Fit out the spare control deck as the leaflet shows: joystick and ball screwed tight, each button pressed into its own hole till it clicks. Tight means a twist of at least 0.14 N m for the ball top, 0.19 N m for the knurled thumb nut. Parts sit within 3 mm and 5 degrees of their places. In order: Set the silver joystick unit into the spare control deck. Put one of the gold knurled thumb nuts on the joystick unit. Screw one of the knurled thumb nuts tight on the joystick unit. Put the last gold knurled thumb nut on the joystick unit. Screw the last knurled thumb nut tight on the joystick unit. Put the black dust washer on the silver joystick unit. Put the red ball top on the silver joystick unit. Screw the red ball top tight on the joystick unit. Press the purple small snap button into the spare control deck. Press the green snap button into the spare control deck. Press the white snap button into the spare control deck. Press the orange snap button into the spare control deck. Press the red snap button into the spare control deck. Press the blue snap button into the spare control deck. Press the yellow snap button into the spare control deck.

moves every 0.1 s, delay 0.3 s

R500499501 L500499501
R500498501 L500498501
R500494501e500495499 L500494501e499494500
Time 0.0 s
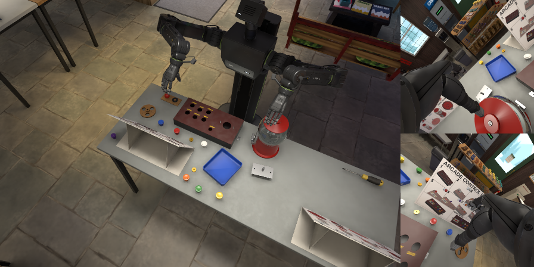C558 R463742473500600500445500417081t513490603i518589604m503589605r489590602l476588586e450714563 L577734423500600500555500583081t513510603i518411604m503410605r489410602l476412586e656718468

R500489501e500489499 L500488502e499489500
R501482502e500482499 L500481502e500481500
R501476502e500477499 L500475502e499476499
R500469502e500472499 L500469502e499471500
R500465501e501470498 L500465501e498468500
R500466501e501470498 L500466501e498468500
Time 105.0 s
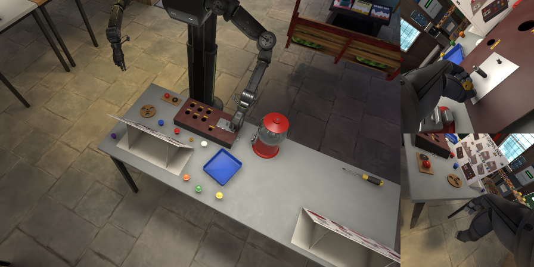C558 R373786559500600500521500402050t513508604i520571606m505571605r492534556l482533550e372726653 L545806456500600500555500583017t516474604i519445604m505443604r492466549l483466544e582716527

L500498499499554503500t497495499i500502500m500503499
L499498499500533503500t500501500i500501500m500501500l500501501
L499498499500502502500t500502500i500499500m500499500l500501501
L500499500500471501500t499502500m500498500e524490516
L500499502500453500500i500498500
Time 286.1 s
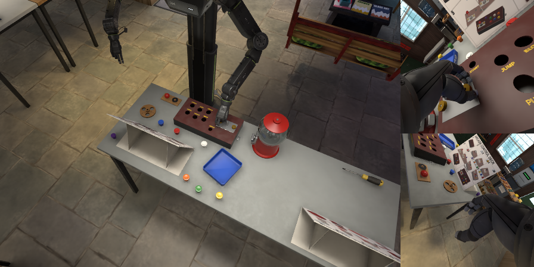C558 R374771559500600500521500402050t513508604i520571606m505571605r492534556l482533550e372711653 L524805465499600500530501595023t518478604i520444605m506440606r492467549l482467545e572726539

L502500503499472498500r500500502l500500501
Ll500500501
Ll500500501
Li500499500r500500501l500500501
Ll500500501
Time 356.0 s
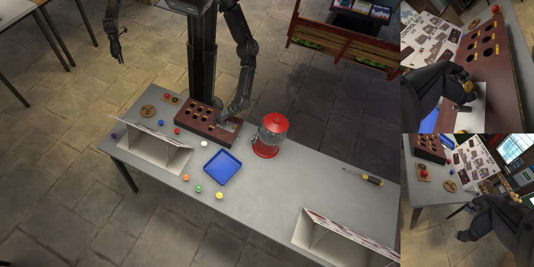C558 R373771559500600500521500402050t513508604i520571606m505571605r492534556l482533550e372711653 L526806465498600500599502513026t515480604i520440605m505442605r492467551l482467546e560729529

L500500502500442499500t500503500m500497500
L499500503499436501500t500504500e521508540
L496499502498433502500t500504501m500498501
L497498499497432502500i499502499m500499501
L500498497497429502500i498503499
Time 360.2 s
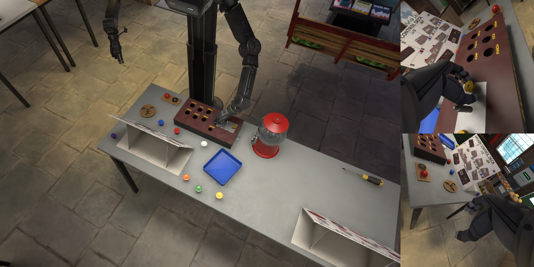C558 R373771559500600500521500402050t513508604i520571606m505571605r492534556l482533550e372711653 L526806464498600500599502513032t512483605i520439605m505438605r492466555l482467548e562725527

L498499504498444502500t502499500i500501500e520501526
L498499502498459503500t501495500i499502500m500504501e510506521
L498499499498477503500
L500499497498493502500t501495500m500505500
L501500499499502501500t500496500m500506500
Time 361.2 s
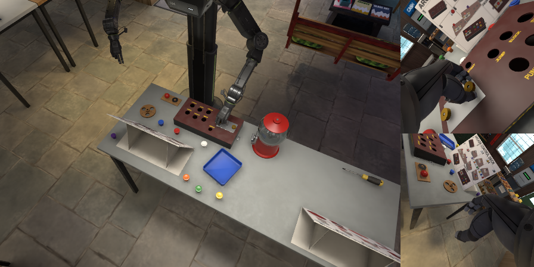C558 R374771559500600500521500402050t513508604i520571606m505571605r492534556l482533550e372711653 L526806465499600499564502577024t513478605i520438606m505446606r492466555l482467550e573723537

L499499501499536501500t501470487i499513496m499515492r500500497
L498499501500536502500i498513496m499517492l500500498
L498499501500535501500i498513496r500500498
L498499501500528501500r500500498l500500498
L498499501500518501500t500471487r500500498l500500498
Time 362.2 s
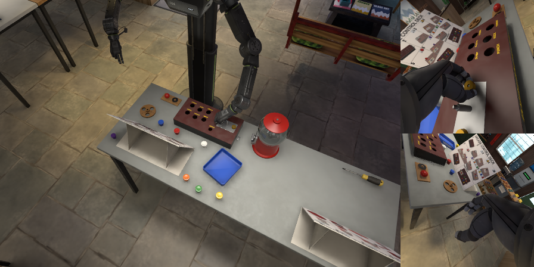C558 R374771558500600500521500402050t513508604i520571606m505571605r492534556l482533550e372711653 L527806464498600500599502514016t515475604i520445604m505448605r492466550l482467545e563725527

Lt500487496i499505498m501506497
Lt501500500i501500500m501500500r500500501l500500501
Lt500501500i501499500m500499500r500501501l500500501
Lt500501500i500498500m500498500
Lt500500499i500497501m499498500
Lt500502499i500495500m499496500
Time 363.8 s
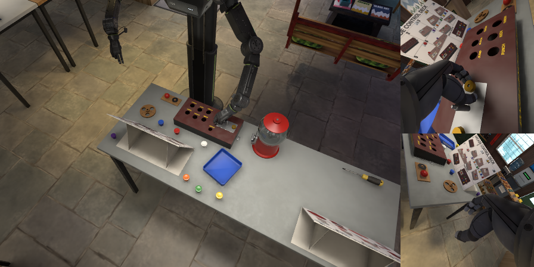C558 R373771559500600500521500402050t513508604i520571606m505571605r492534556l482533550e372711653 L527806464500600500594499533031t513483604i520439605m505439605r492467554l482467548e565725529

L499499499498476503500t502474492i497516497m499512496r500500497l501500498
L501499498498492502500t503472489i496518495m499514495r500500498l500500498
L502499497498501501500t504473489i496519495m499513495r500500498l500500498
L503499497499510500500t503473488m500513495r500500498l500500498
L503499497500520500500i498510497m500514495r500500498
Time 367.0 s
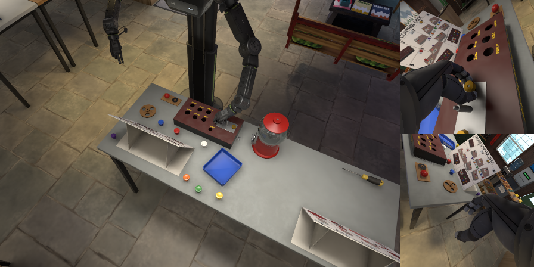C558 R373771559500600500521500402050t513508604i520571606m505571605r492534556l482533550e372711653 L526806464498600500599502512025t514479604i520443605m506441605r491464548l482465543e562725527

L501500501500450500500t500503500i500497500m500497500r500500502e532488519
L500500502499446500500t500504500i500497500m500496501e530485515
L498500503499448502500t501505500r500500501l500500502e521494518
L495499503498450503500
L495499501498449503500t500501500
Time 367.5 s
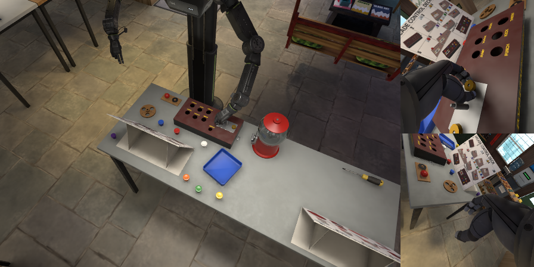C558 R373771559500600500521500402050t513508604i520571606m505571605r492534556l482533550e372711653 L527806464500600500591500541022t512477604i520442605m505443604r491466554l482467548e568723531

L497499500498446502500i500498501r500501501
L502498498498439500500
L506499499498433499500i500500501m501500500
L507499500499429498500i500501499
L506500502499432498500t500497500i500505499m500503500
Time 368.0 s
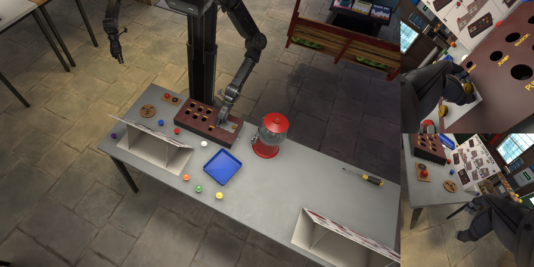C558 R374771558500600500521500402050t513508604i520571606m505571605r492534556l482533550e372711653 L525806465499600500546501589029t512482604i520440605m505440605r491466555l482467550e571728542

L505501503500452498500t500496500i500505499m500505500
L503501502499479498500i500504500
L502500501499513498500t500497500i500504500m500505500e516495499
L501501501500541499500t500499500i500499500m500501500
L501501501500559500500t501494499i500501500m500503499r500500499l501500499
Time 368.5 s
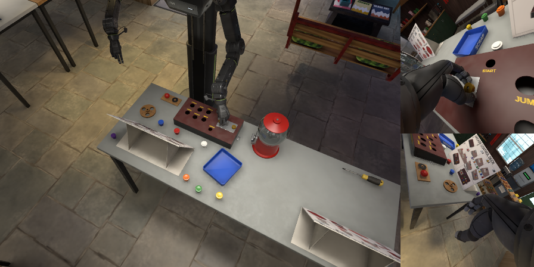C558 R373771559500600500521500402050t513508604i520571606m505571605r492534556l482533550e372711653 L525806464499600499466501594024t512479604i520443605m505443605r491466556l482467550e546747556

L501501501500566500500t501488497i499503499m499504498r500500497l501500498
L502500501500563501500t500486496i499506498m499506497
L503500500501557501500t499486496i499506498m500508497l501500498
L506500499501551501500r500500498l501500498
L509500498500547500500t497489497r500500498
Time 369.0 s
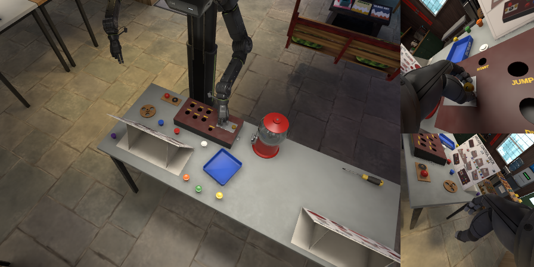C558 R373771559500600500521500402050t513508604i520571606m505571605r492534556l482533550e372711653 L525806465501600498509502600019t514477604i520446605m505445605r491467554l482468549e560740552

L511499497500544500500t497489497r500500498l500500498
L510499496499544500500t497490497r500500498l500500498
L508498496499552501500i500501500m499506498r500500498
L506498496499557502500r500500498l500499498
L504498496499546503500r500499498
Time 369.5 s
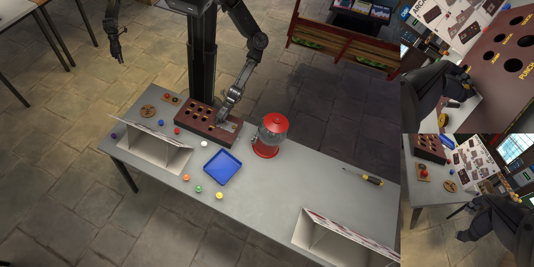C558 R373771559500600500521500402050t513508604i520571606m505571605r492534556l482533550e372711653 L525806466500600500572500570009t519471603i519452603m506447604r492467551l483467546e573721533

L503498496499529503500
hold
hold
hold
Lt491494498i500504499m500509497r500499499l500499499
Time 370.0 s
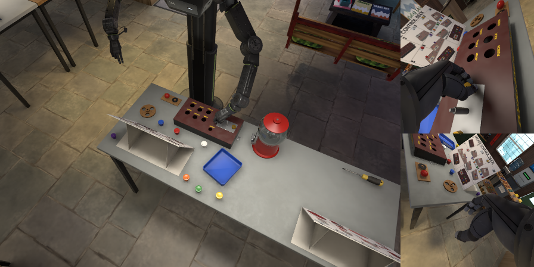C558 R373771559500600500521500402050t513508604i520571606m505571605r492534556l482533550e372711653 L526806466499600500599501517007t523468602i519450604m505446605r492466548l482466544e564724527

hold
Lt493495499m500508498
Lt494499500i499500500m500504498r500500501l500500501
Lt493508502i500493501m500497500r500501503l501501504
Lt492514502i500489501m500493500r500501506l501502505
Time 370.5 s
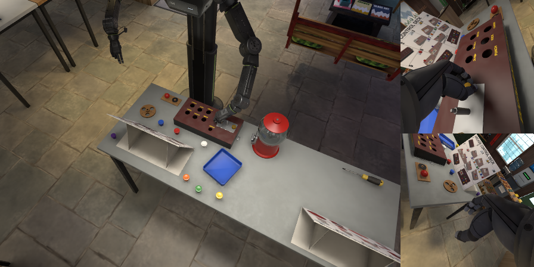C558 R373771559500600500521500402050t513508604i520571606m505571605r492534556l482533550e372711653 L526806466498600500599502512007t524468602i520450604m505447605r492465548l482466543e563724526

Lt491515502i500490501m500493500l500501505
L501499498t490512501
Lt493504500i500498500r500500502
Lr500500502l500500501
L501499501500496500500
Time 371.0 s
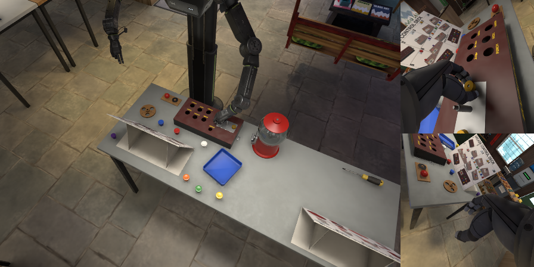C558 R373771558500600500521500402050t513508604i520571606m505571605r492534556l482533550e372711653 L527806464498600500599502513029t517481604i520440605m506440605r492466553l482467548e563724526

L501500501500477499500t500499500
L501501501500456499500t501499500
L501500502500446500500
L500499503499448501500
L498499503499453502500t502497500i500502500m499501500e519491511
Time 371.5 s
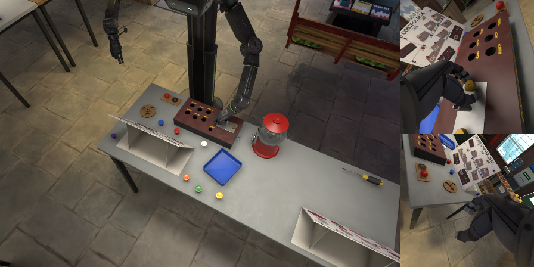C558 R373771559500600500521500402050t513508604i520571606m505571605r492534556l482533550e372711653 L527806464499600500597501523032t511483604i520439605m506439605r492466555l482467550e564724527

L498499501498461503500t502490499i498507499m499504500r500500499l501500499
L498499499498475503500t502480495i497513498m499509498r500500497l501500498
L501499499498490502500t503471489i496518495m500514495
L503498498499500501500t503473489i496518495m500513495l500500498
L503499498499508500500t504473489i496519495r500500498l500500498
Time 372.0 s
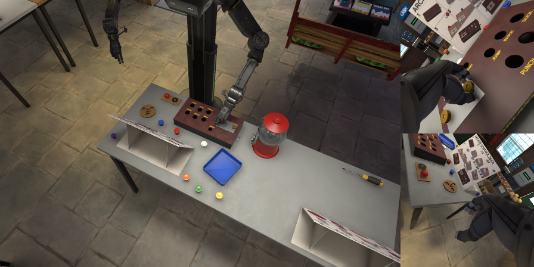C558 R373771559500600500521500402050t513508604i520571606m505571605r492534556l482533550e372711653 L526806465500600500565500576025t513478604i522438606m505441605r492466555l482467549e574720533

L503499498500516500500t503473488m500513495r500500498
L503499497500524500500t501473488m499514494r500500498l500500498
L503499497500530500500i499511496m499513495r500500498
L502498497499534500500
L501498498499536501500t497474488r500499498l500499498
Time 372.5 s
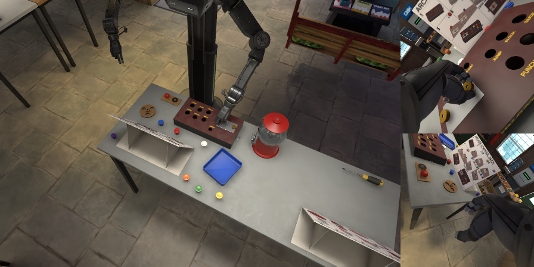C558 R373771559500600500521500402050t513508604i520571606m505571605r492534556l482533550e372711653 L526806465499600499568501573016t516474603i519447604m505445604r492466551l482467546e574719533

L501498498499536502500
L501498498499536502500
L500498498499533501500t495474488r499499499l500499499
L500498498499524501500
hold
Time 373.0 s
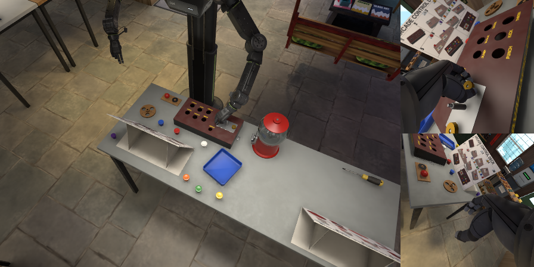C558 R373771559500600500521500402050t513508604i520571606m505571605r492534556l482533550e372711653 L527806465499600500593501537015t518473603i521447604m504445604r492466548l482466544e570721530

Lt494474488r500499499
L500498498500502500500
hold
hold
L500498498500499500500t497483494i498507498m501509497
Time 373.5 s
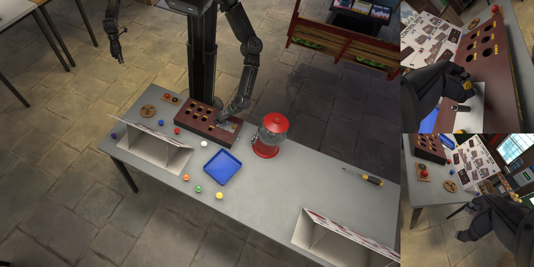C558 R373771559500600500521500402050t513508604i520571606m505571605r492534556l482533550e372711653 L527806465498600500599502513015t516473603i521447604m504445604r491464547l482465543e564723526

L500498498500495500500t499496499i500502500m500502500
L500498498499477500500t500501500i500499500m500499500
L500498498499459499500i500499500m499499500e529487515
L500499499499451500500t499501499i500498499m500498499
L500498501499452501500i500498500m500497500
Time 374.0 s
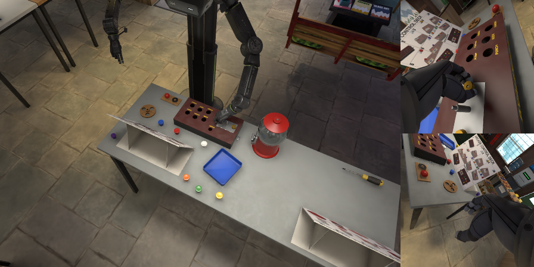C558 R373771559500600500521500402050t513508604i520571606m505571605r492534556l482533550e372711653 L527806465498600500599501515017t517475604i521446605m504444605r492464547l482465543e564723526

L499499503499457502500t498504500i500496500m500495500r500500501l500500501e518486505
L496498503499460503500t497506501i499495501m501497501r500503503l501502502
L495498503499459503500t497505501r500502505l500502504e501524532
L495498501499456502500i499496500r500501503l500501503e489545547
L501498499499449501500t499500500i499499500r500500502l500500502e473558557
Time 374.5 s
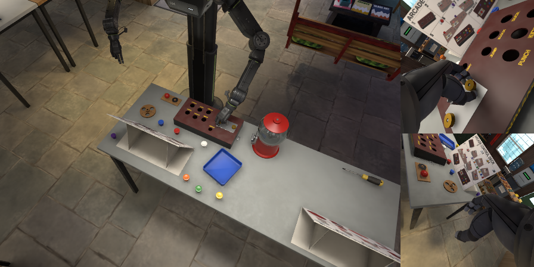C558 R374771559500600500521500402050t513508604i520571606m505571605r492534556l482533550e372711653 L527806464501600499574499567026t515479604i521441605m504440605r492464548l482465543e573717530

L506499498498440499500i500501500m500499500r500500502l500499503
L509499499499432498500
L509500501499427498500r500500502l500500501e426554539
L507500502500434498500t500496500i500504500m500505500r500500503l501501502
L504501503i500505500
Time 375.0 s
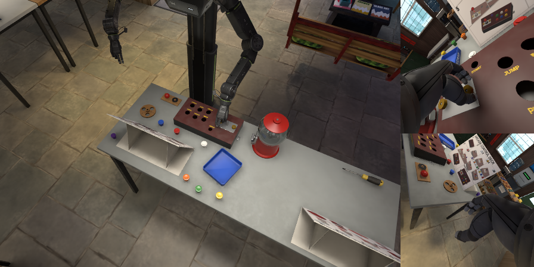C558 R374771559500600500521500402050t513508604i520571606m505571605r492534556l482533550e372711653 L524805464498600499522501598031t513482604i520438605m505439605r492466552l482466548e569731545

L502501503500484499500t500496500i500505500m500505500
L502501502500512499500t500496500i500505500m500505500
L502501502500532499500t500499500i500501500m500501500
L502501501500543499500t500494499i499503499m500503499r500500499l500500499
L501501501500548500500t500487496i499505498m500505497r500500497l500500498
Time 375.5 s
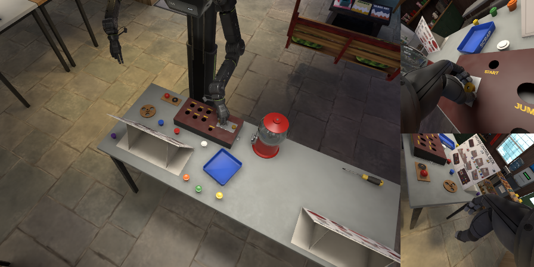C558 R373771559500600500521500402050t513508604i520571606m505571605r492534556l482533550e372711653 L525805464500600498461502592023t513479604i520444605m505444605r492466556l482467550e548746554

L501500501500550501500t501483495i499507498m500507497
L501500501501551501500l501500498
L501500501501551501500t500484495i499506498m500509497r500500498l501500498
L502500501501549501500i499505499r500500498
L505499500501545500500i500503499r500500498l500500498e518448448
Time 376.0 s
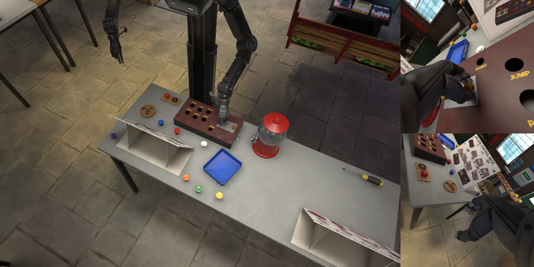C558 R373771559500600500521500402050t513508604i520571606m505571605r492534556l482533550e372711653 L525806465501600498517502599017t514476604i519448604m505446605r492466553l482467548e563738551

L509499498500540500500i500502499r500500498l500500498e505468464
L509498497499540500500r500500498
L507498497499544501500t496487496i500502499r500500498l500500498
L505498497499548502500t493489497i499505499r500499498l500499498
L504498497500550503500t495491498i499505499
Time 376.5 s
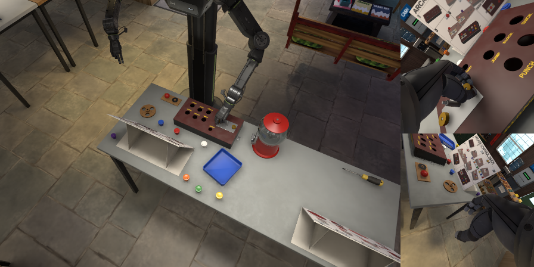C558 R373771559500600500521500402050t513508604i520571606m505571605r492534556l482533550e372711653 L525806466500600500571500570012t518474603i519451603m505446605r492467550l482467545e574719533

L503498497500540503500t496496499i499502499m500504499r500500501l500500501
L502498496500524502500t500501500i500500499m500501500
L502498497499496501500t499502500i500499500m500499500
L502498497499468500500t498502500i500499500
L502498499500453500500t497502500i500499500m500498500e531484514
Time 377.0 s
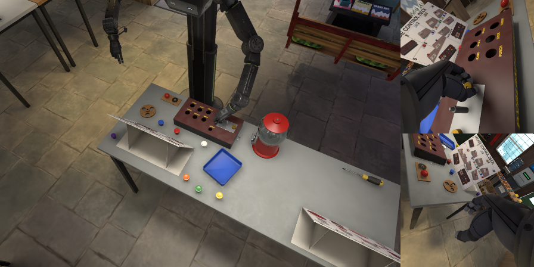C558 R373771559500600500521500402050t513508604i520571606m505571605r492534556l482533550e372711653 L526806466499600500598501520013t521472603i520449604m505445605r492466549l482467544e566723528

L502498500499451500500t497503499i499499499m500496499
L501498501499455501500t498504500i499500499m500496500e521484506
L498498502499458502500t498503500m500497500
L496498501499457503500t500501500i499502499m500499500e503522531
L496498501498455503500i499503499e490542546
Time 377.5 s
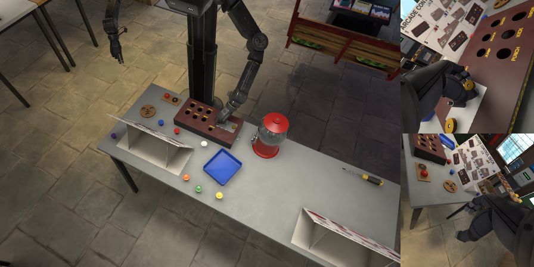C558 R373771559500600500521500402050t513508604i520571606m505571605r492534556l482533550e372711653 L527806465501600500582499557022t520477603i521443605m505442605r492467550l482467545e571720530

L500498499498449501500i500501500e474557556
L505498499498441500500t498501501i500498501r500500502l500500501
L508499499499433499500t495503501i500496501m500499500r500500503
L508499500499428498500t495503501i500496501r500500503l500500501
L506500501499433498500t495498501i500502501m500503501r500500504l500500504
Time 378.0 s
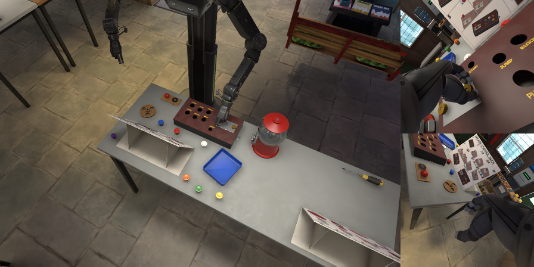C558 R374771559500600500521500402050t513508604i520571606m505571605r492534556l482533550e372711653 L524806465498600500538501592024t520478603i520444604m505440605r492467550l482467545e572727541

Lt497496500m500504500
L501500503500481498500t498500500i500504500m500505500
L501500502500510499500i500505500m500505500
L501500501500530499500t500499500i500502500m500503500e535485495
L502500501500542500500t500493499i500502499m500501499
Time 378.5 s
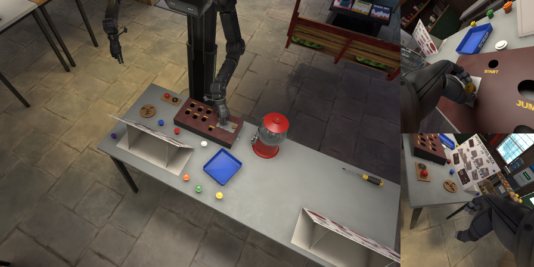C558 R373771559500600500521500402050t513508604i520571606m505571605r492534556l482533550e372711653 L526805464500600498462502592024t513480605i520444605m505442605r492467555l482467549e548746555

L501500501500548500500t501486497i499504498m500503498r500500498l501500498
L500500501501550501500t501481494i499508497m499506497
L500500501501551501500r500500497
L500500501501551501500t501483495m500507498l500500498
L501500501501550501500r500500498
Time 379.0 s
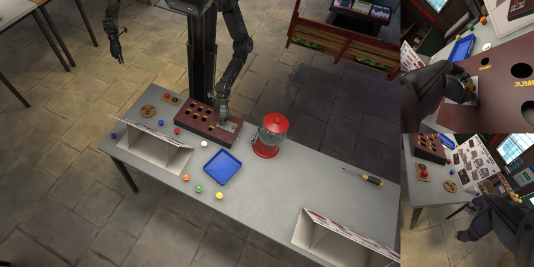C558 R373771559500600500521500402050t513508604i520571606m505571605r492534556l482533550e372711653 L526805465501600498502502600019t513478604i519447605m505446604r492467554l482467549e558741553

L503499500500546501500r500500498l500500498
L507499498500542500500t503483495i500502500m500508497r500500498l500499498
L508498497499542500500
L507498496499544500500t499485495r500500498l500499498
L504498496499548502500t495487496i499504499m499509496
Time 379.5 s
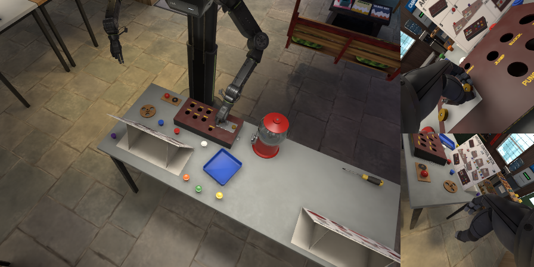C558 R374771559500600500521500402050t513508604i520571606m505571605r492534556l482533550e372711653 L525806466499600500563501577014t513476604i519452603m505446605r492467551l482467546e573723536

L503498497500550503500
L502497497500541503500t491489496i499506498r499499499l500499499
hold
L501498497499513502500
L501498497499505501500t490489496m500510496r500499499
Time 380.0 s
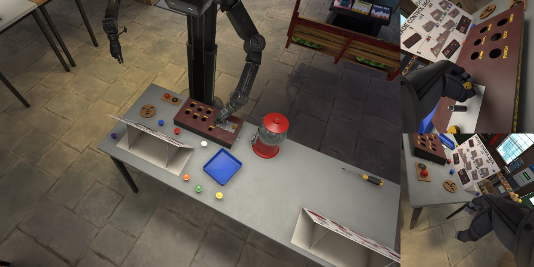C558 R373771559500600500521500402050t513508604i520571606m505571605r492534556l482533550e372711653 L526806466500600500596500529013t519473603i520448605m505445605r492467549l482466543e568722529

hold
Lt489489496r500499499
Lt495490497i499504499m500509496
Lt496495499i499502500m500504499
L502498496499498500500t501500500i500499500m499500500
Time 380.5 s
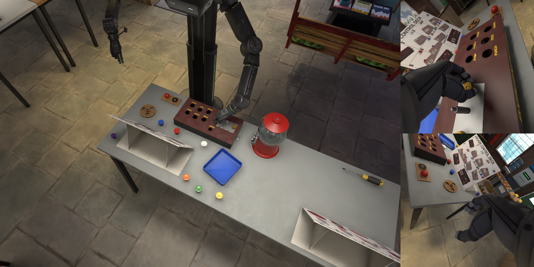C558 R373771559500600500521500402050t513508604i520571606m505571605r492534556l482533550e372711653 L526806466498600500599502513014t517474604i520449604m505445605r492465547l482465543e564723526

L502499496499483500500t500501500i500499500m500499500
L502500496500463499500t499501500i500499500m500498500e525490514
L502500498500452500500t498502500i500499500m500498500e530485515
L501499500499451501500t498503500i500498499m500496500
L500499502499456502500t496505500i499496499m500495500r500502502l500501503e521483507
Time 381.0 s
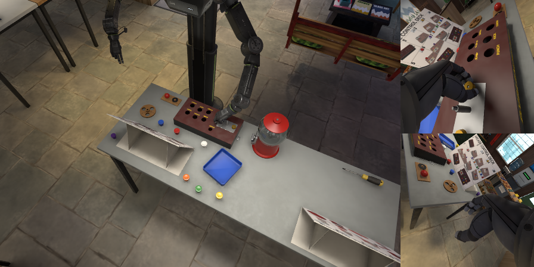C558 R373771559500600500521500402050t513508604i520571606m505571605r492534556l482533550e372711653 L527806465499600499598501520019t519476604i521446605m505444605r492465547l482465543e565723526

L498499502499459502500t496505500i498497499m501494500r500501505e513495511
L497499501499459503500t496503500i498498499l500502505
L497498499498456502500t497502500i497500499m501496500r500500503l500500503e494538543
L500498498498451501500i497501500m500498501r500500502l500500501
L504498498498443500500t500499500i499499500r500500504l501501503
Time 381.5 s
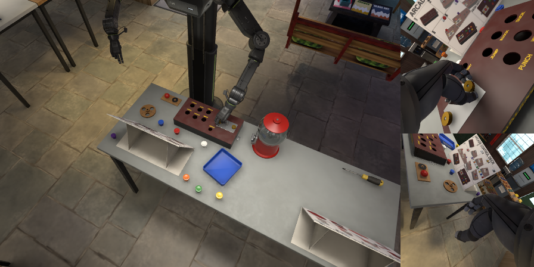C558 R373771559500600500521500402050t513508604i520571606m505571605r492534556l482533550e372711653 L526806465501600500569499572031t514481604i522437605m505438605r492466550l482466545e574718531

L507498499498434499500t501493499i500502500m499504499r500500502l501501502
L508499500498429499500t501487497i500505499m500507498r500499499l501500499
L506499501499430498500t501489498i500505500r500500497
L505500502499449498500t501487497i500505500m500505499
L502500501499474498500t501487497i500504500r500500498l500500498
